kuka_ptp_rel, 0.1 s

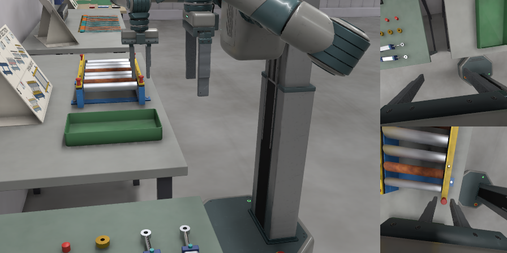R joints 88 24 -91 127 -93 89 13, 434 -50 117, 0 0 -100, -100 0 0, 41. L joints -21 83 49 127 102 -116 36, 347 521 256, 0 0 -100, 0 -100 0, 128. Torso joints 723. Base. Camera 551 1462 544, -18 -90 -39, -98 19 1

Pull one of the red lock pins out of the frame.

L: PTP_REL {A1 0.05, A2 -0.06, A3 0.06, A4 0.06, A5 0.06, A6 -0.12, A7 0.05}
